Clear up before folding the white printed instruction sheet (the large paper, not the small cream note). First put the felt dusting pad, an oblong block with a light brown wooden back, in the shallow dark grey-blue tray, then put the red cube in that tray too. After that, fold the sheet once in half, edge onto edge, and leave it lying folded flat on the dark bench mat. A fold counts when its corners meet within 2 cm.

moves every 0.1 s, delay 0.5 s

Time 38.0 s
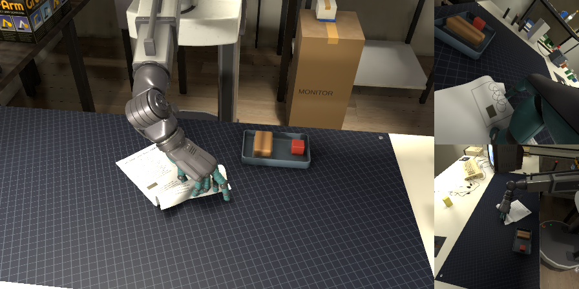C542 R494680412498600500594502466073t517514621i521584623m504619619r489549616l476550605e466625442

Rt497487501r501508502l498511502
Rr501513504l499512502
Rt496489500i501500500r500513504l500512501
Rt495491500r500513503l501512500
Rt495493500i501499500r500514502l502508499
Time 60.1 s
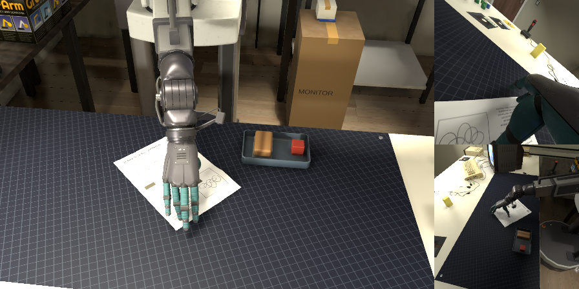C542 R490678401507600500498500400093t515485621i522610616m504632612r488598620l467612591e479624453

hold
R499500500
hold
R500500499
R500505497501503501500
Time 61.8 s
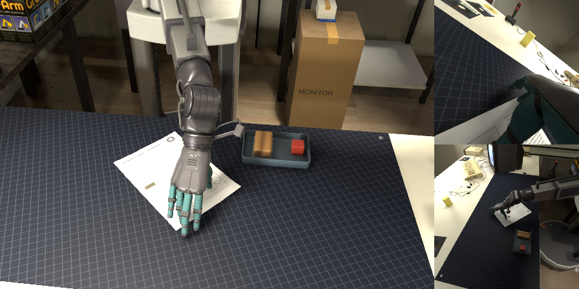C542 R494681398506600499475501403093t515485621i522610616m504632612r488599620l467612591e489626450

hold
Rt501499500
Rt502497500
R499503500t503496499
hold
Rt502495498
R500504500501500500500
hold
R499503499502500499500
Rr499500500
hold
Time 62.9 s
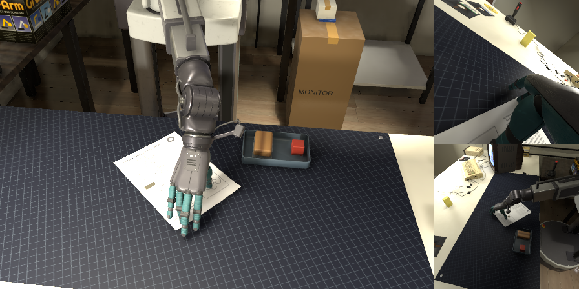C542 R494681398507600500475501403093t516483621i522610616m504632612r488599620l467612591e488626450

Rr498501499
Rt497505501
Rt498509502
R499503500t499512502r500500501
hold
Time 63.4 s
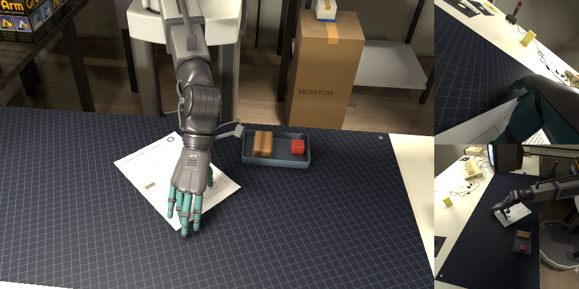C542 R494681398506600500475502403093t517480620i522610616m504632612r488599619l467612591e489626449

Rt501508501
hold
Rt498504500
Rt498504500r499499500
Rt497504500r498498500
hold
Rr499499500
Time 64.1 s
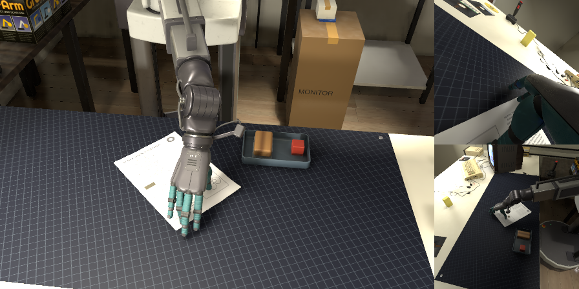C542 R494681398506600501475502403093t516491621i522610616m504632612r488600619l467612591e489626449

hold
Rr500500501
hold
R499504499501500501500
R500505499502499503500t499503500r500499500
Rr499499500
R499505499501500501500
R499504500t499504501
R499504500t499505501
hold
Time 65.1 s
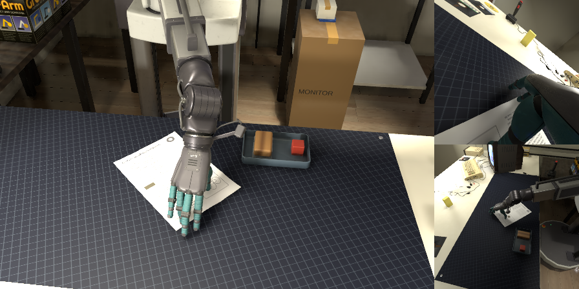C542 R495681398505600501475502403093t514493621i522610616m504632612r488599620l467612591e489626449

hold
Rt498496500r500494501
Rt500498501
hold
Rr500494500
hold
Rt500498500r500493500
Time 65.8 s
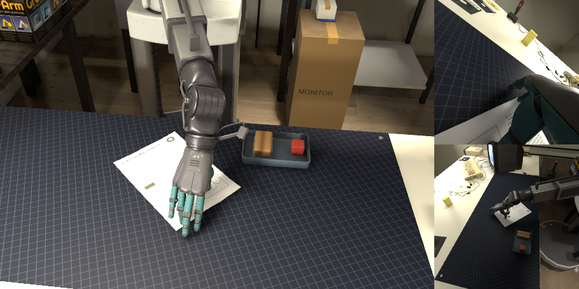C542 R495681398502600502475503403093t513493620i522610616m504632612r487599619l467612591e490626448

Rr500493500
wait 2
Rt498497500
hold
Rt497496499
R499504501500500500500t496496499
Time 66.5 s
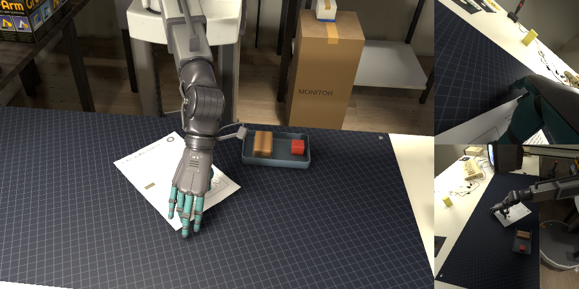C542 R495681397503600503475503403093t514492622i522610616m504632612r487595619l467612591e490625448

hold
Rt497497499r500495501
Rr500492502
Rt498498499
Rr500491502
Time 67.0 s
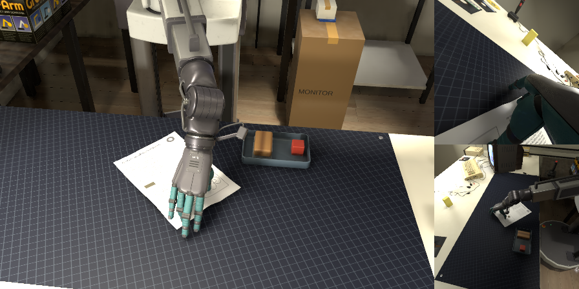C542 R495681397503600503475504403093t513491622i522610616m504632612r487592619l467612591e490625448

R499502500501499498500r500488501
R498498500501497498500t499499500r500487500
R497496500501494498500r500492500
R495495500500490498500r500501499
R493496499499488498500r500507499
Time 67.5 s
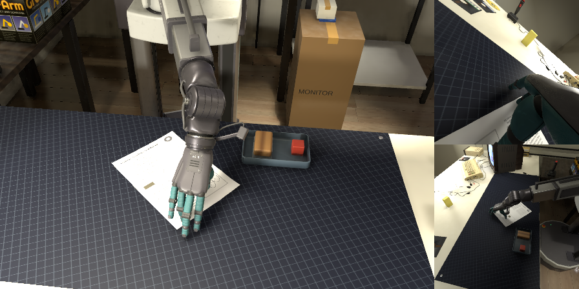C542 R495681397502600502475502403093t510488621i522610616m504632612r488592620l467612591e490626448

R492498498498487498500
R493499498499490498500r500503500
hold
R499500499r500501500
R499500500500500500500
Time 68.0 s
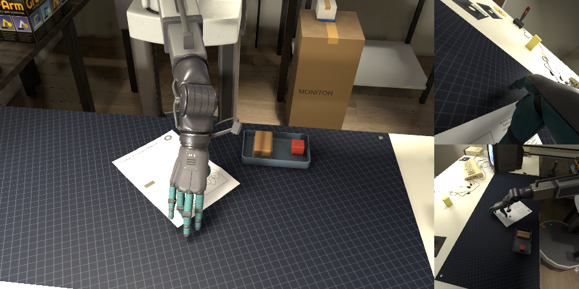C542 R493679397504600502489503401093t509487621i522610616m504632612r487586620l467612591e485624449

R498499500500498500500
R497497499499496500500
R498497498499496500500
R498499499
hold
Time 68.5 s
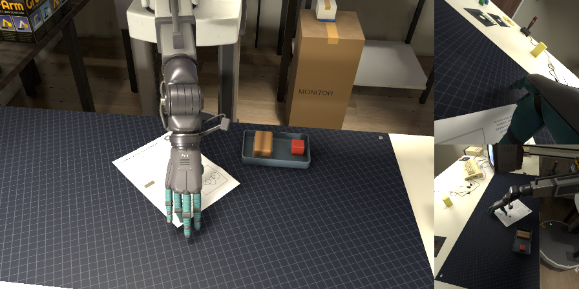C542 R492679397506600502498502400093t509487621i522610616m504632612r487589619l467612591e481624449

R499500500
Rt502499499i499497501m500497502r500501500
Rt505498499m500491505
Rt505498499
hold
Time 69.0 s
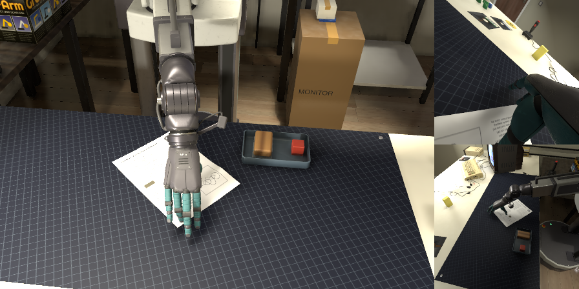C542 R491678397505600501502501400093t509487621i522610616m504632612r487589619l467612591e480624449

Ri500499501
hold
Ri500501500
hold
hold
hold
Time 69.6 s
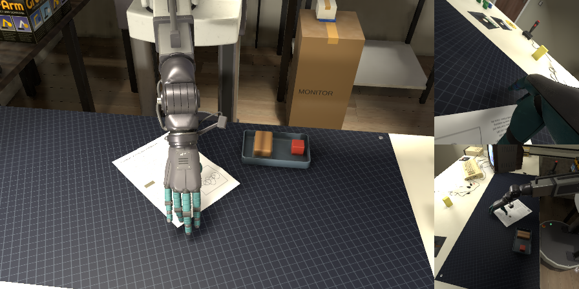C542 R491678397505600501502501400093t514485620i521607617m504624617r487590619l467612591e480623449

R499503502
R499507504
R500507503
R500505501
R499503500
R499502499
hold
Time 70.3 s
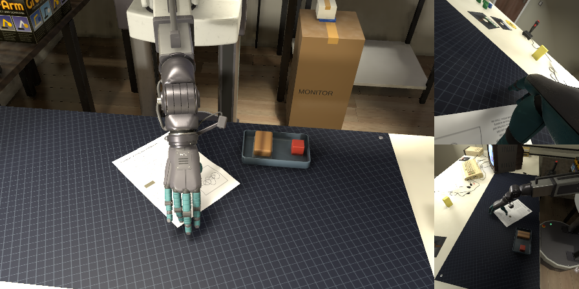C542 R491679397505600501502501400093t514485620i521608617m504623617r487590619l467612591e480625450

R499501500
hold
hold
hold
R499502499
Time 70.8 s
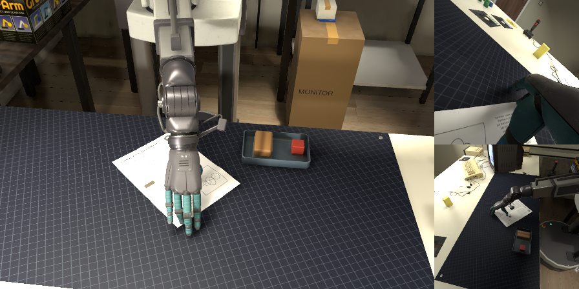C542 R491681398505600501502501400093t514485620i521608617m504623617r487590619l467612591e480626450

Rr500500501
R500503500r500501501
R500504500
hold
R499504499501499499500r500501500
hold
R500504499501500499500r500501499
hold
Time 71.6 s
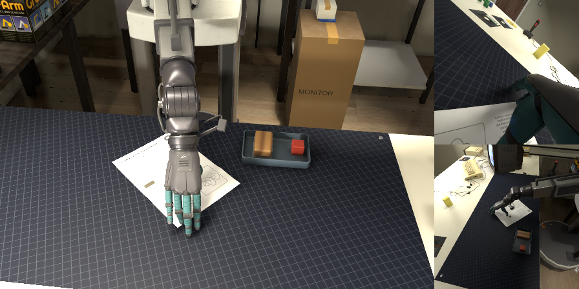C542 R491681398505600500502500400093t514485620i521608617m504623617r488590620l467612591e480626450

Rr500501499
Rr500493500
Rr500487500
hold
R499503500
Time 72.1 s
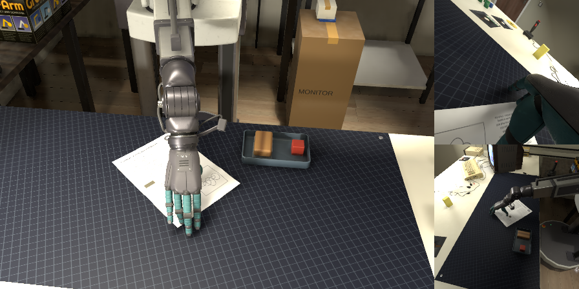C542 R491681398505600500503500400093t515485620i521608617m504623617r487590620l467612591e480626450

hold
hold
hold
hold
hold
hold
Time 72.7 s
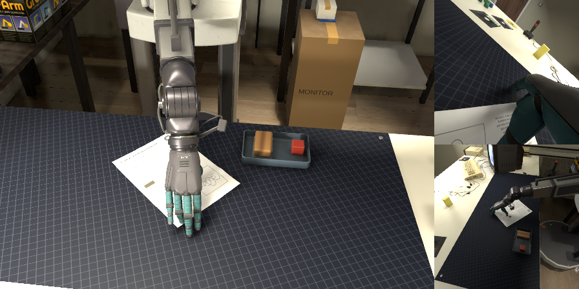C542 R491681398505600500503500400093t514484619i521608617m504623617r487586619l467612591e480626450

R500504501501500501500
R500505501502500503500
R500505500502500504500
R500504500t499501501
hold
R499504501t497503501r500491500
Rt496505501r500490500
Rt495507502
Rt494509502r500489499
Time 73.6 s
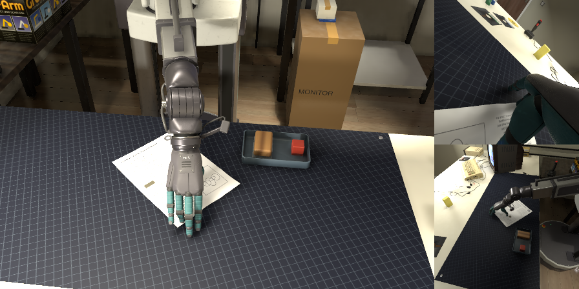C542 R491681398500600501503501400093t515483619i521608617m504623617r487585619l467612591e482626449

Rt493510502
Rt492510501r500490499
Rr501491499
Rr501491499
Rt496505501r500490499
Rt497502501
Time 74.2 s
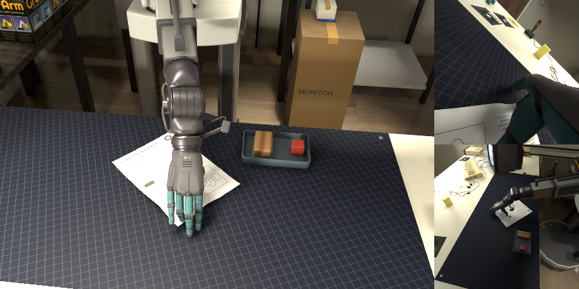C542 R491681398500600501503501400093t514485620i521608617m504623617r487583619l467612591e482626449

Rt496500501r500494499
Rt495499500
Rt501503501
Rt504514501
hold
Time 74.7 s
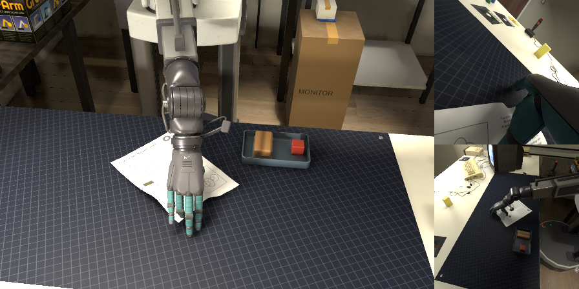C542 R491681398500600502503502400093t511487620i521608617m504623617r487574618l467612591e482626449

hold
hold
hold
hold
hold
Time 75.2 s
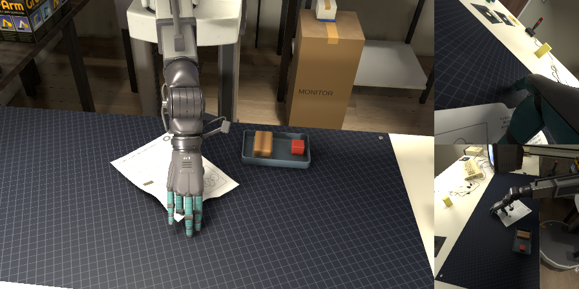C542 R491681398501600504503504400093t513489621i521608617m504623617r487569617l467612591e481626449

hold
hold
R499501498500500499500
R499501497501501497500
R500502497
R500502498m500500501
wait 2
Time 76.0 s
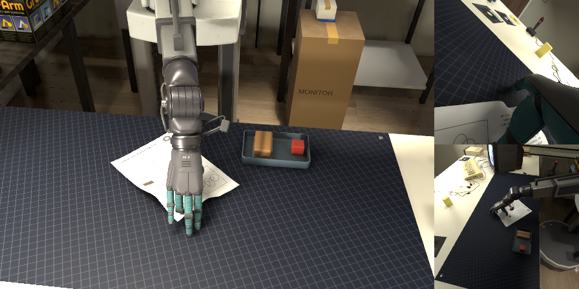C542 R491681399501600504503504400093t513490621i521608617m504623617r487568617l467612591e481625448

Rm500501500
hold
Rm501502499
Rm501502498
R500502498499500499500m501504496
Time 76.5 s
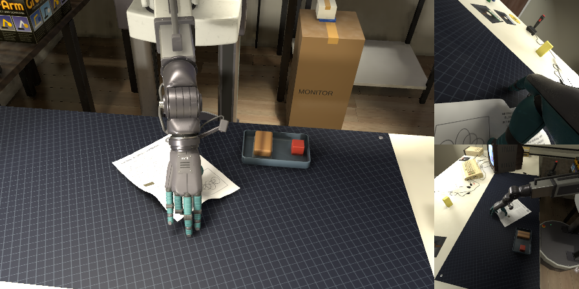C542 R491681398503600506503506400093t514497622i521608617m504623618r487568617l467612591e481625447

R499502498498500496500m500504496
R499501499497500494500m499500499
R498500499497500492500t502505500m499497502
R498500499497500492500t502507500m500497503
R499500499497500495500m500498502
hold
R499501499499501499500
hold
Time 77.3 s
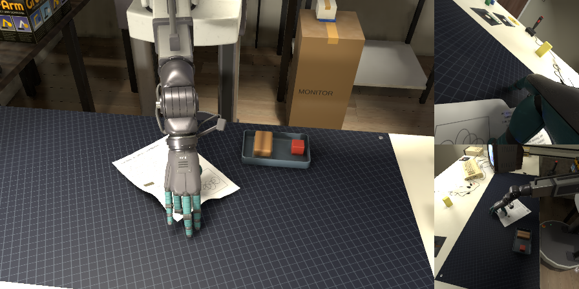C542 R491680398507600504503504400093t514497622i521608617m504627614r487568617l467612591e479625448

hold
hold
Ri500491503
Ri500487504
Ri501487504
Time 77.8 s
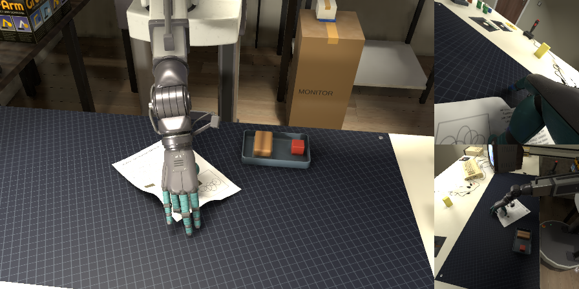C542 R491680398515599501503501400093t515501622i521608617m504624617r487568617l467612591e476626450

Ri503491502
Ri503486502
Ri501486501
Ri500486501
Ri499487499
Ri499487499
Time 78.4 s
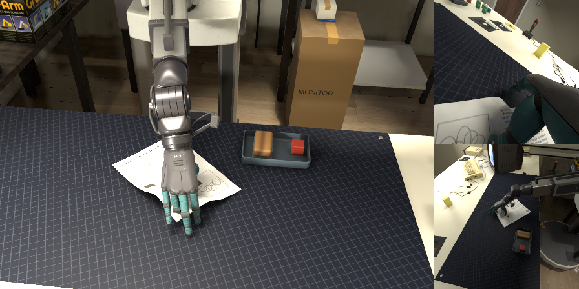C542 R491680398515599501503501400092t515501622i523594622m504624617r487568617l467612591e476626450

Ri498487498
Ri498487497
Ri499487497
Ri499487496
Ri499488495
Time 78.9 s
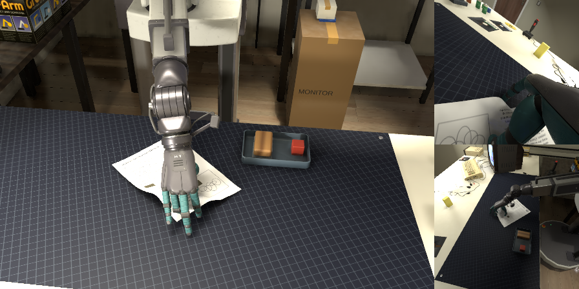C542 R491680398515599501503501400081t515501622i523571622m504624617r487568617l467612591e476626450

Ri499488495
Ri499490495
Ri499491496
Ri499494497
hold
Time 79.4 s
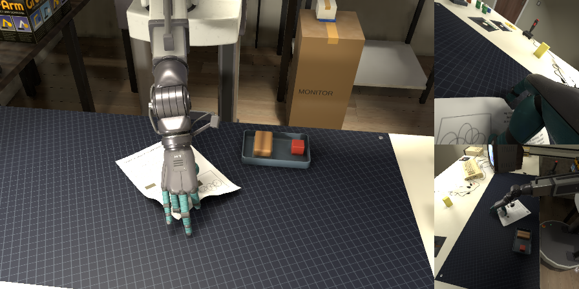C542 R491680398515599501503501400071t515502622i521553618m504624617r487568617l467612591e476626450

hold
hold
Rm500492504r500494501l501497503
Rm500486505l503494505
Rm499486505r501494501l501494505
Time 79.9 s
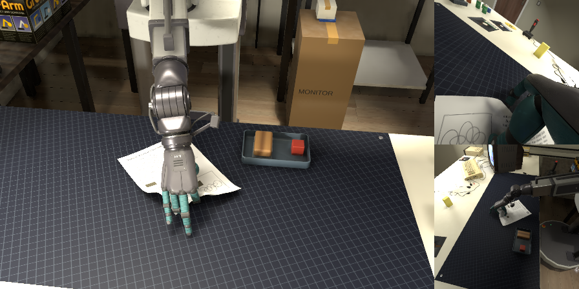C542 R491680398515599501503501400064t515503622i520540612m504624617r487568617l467612591e476626450

Rm499486504r501497501l498493505
Rm498486503r500500501l498492505
Rm498486503l499493504
Rm497486502l501494503
Rm497486502l501496502
Rm497486502l501496502
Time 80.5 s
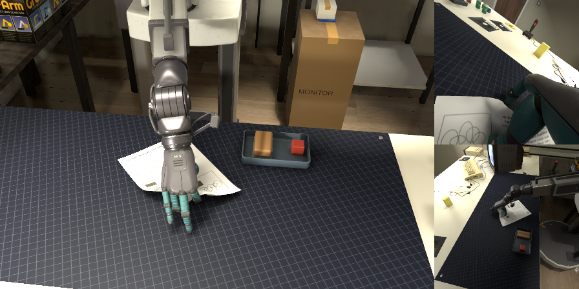C542 R491680398515599501503501400057t515503622i520539612m504610622r487562618l469606596e476626450

Rm499486501l501496502
Rm499486501l501496502
Rl501496502
Rl502494502
Rl502493502
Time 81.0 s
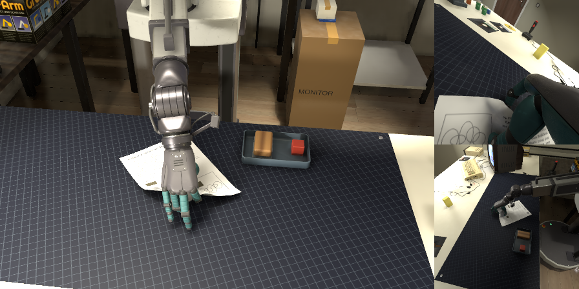C542 R491680398515599500503499400052t516504622i520539612m501602624r487562619l468596601e476626450

R500503501500500502500l502493502
R500502501498500505500
R500501501497501506500l501496501
R501501501497501506500m500494500l501496501
R501501500498500504500
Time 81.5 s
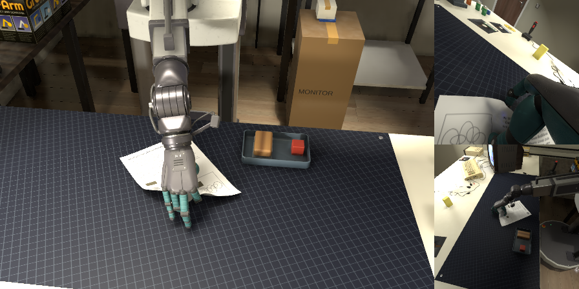C542 R491679398515599499503499400051t516504622i520539612m500599624r487562619l470590604e476626450

hold
hold
hold
Rm504486498
Rm503489500
